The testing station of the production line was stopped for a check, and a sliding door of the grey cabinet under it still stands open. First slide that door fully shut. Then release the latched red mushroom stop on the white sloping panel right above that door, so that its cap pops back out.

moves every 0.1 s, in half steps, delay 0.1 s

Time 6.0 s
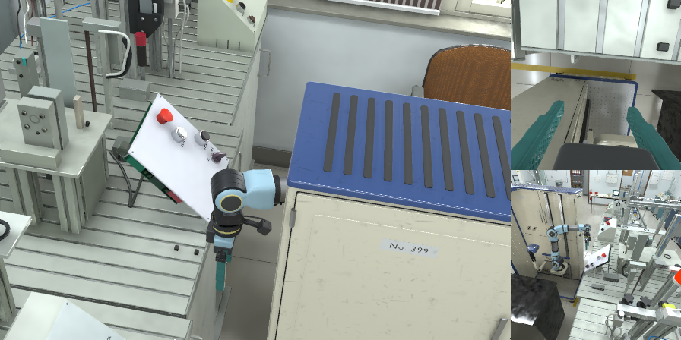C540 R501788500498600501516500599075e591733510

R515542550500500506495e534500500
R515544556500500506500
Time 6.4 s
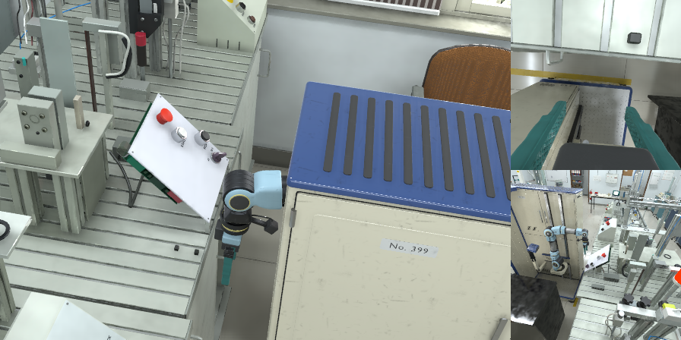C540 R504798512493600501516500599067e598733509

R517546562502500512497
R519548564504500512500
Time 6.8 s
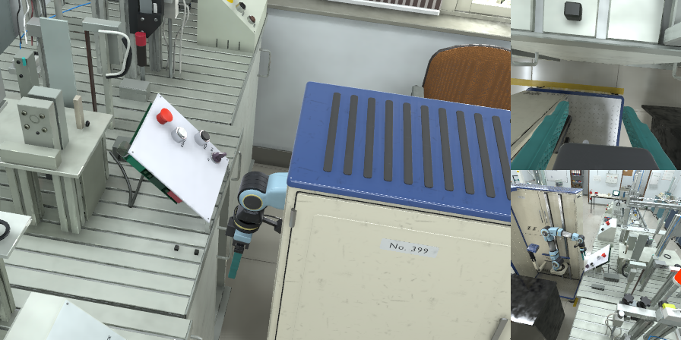C540 R508809526484599503516500599061e605734508

R515546566504500516497
R517544566504500518500
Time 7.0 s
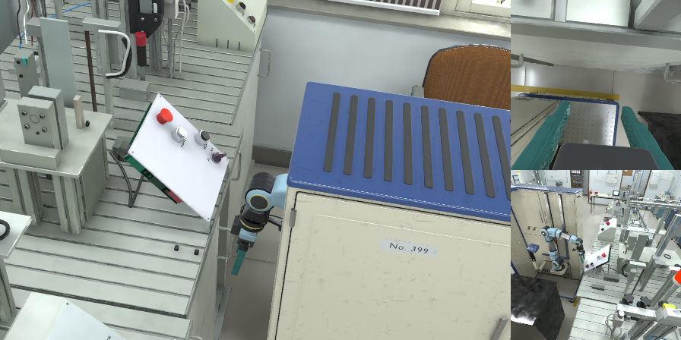C540 R509815533478598504516499599058e608734507

R515544564502500518497
R513542562502500520500
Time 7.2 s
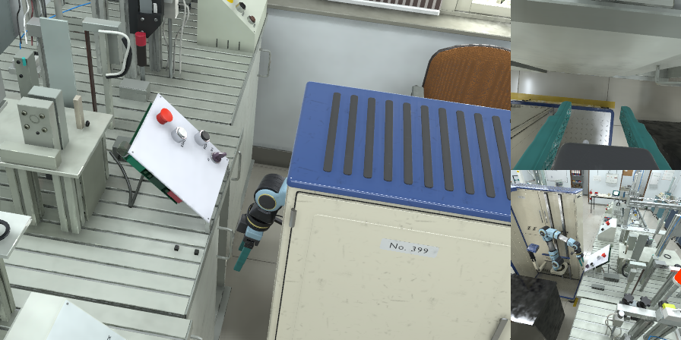C540 R511820540472596504516500599055e610735507

R511540562504500520497e506502490
R511536560504500520500e496502480
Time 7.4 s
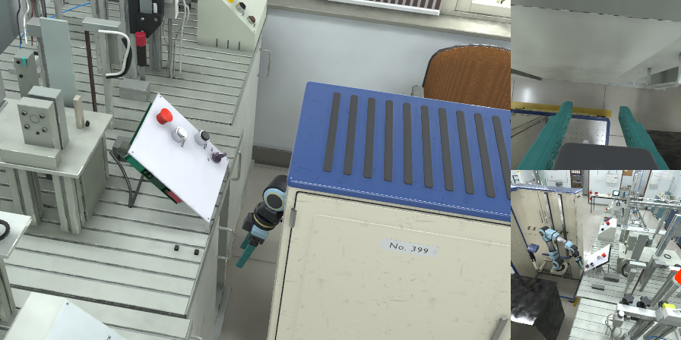C540 R512824547464593505515500599052e611735506

R513530558504502520497e488500476
R513526556504502520500e490500490
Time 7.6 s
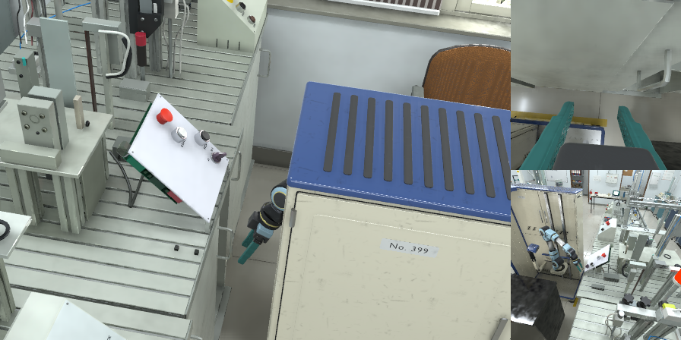C540 R513828553457590507516500599049e610735503

R511526554504500520500
R509522550504500518500
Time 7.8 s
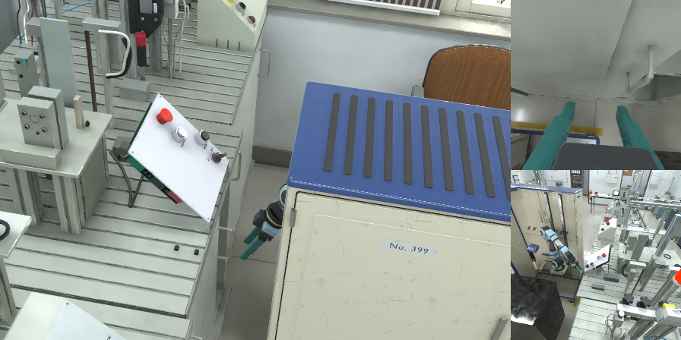C540 R514831560450586508516500599049e609735505

R508518544504500518496
R506516540504500516500
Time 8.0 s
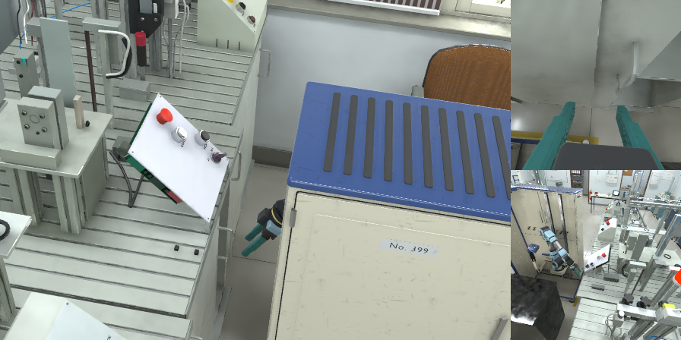C540 R515833565444583509516500599045e609735508

R504512536504500514500
R504508530502500512500
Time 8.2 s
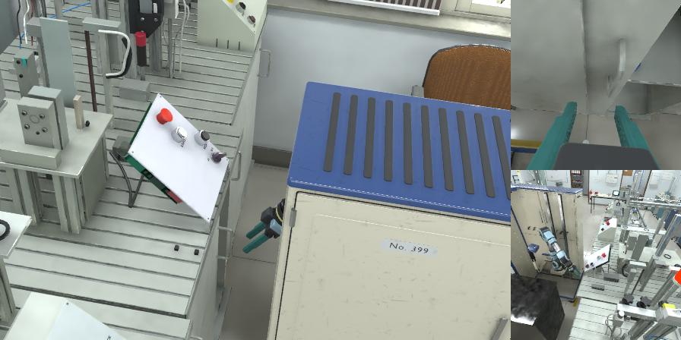C540 R516834569440579510516499599045e609735511

R504506524502500510500
R502502516
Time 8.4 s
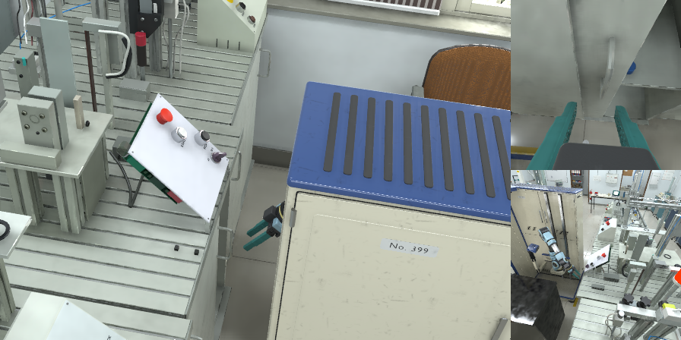C540 R516835572437577511516499599045e609734513

hold
hold
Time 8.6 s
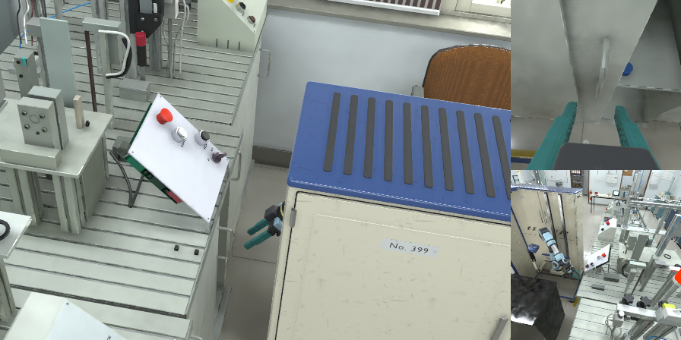C540 R516835572437577511516499599045e609734513

hold
R494504502500500500497
R488512504500500500496
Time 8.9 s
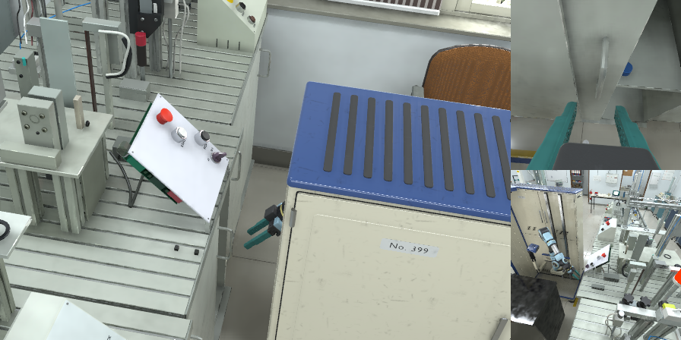C540 R516836572437577511516499599044e608734514

R480518506
R476520506500500500497
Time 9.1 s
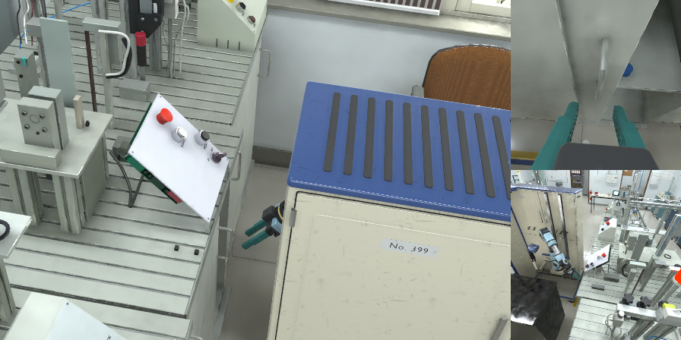C540 R513838573437577511516499599041e605734516

R472522508
R472524508
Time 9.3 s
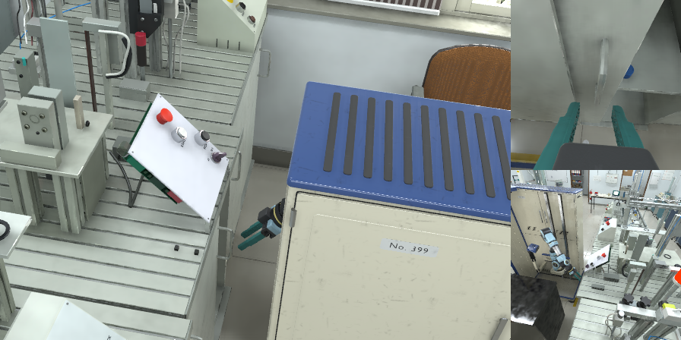C540 R510840574437577511516499599038e599733518

R470526508
R470526508500500502496
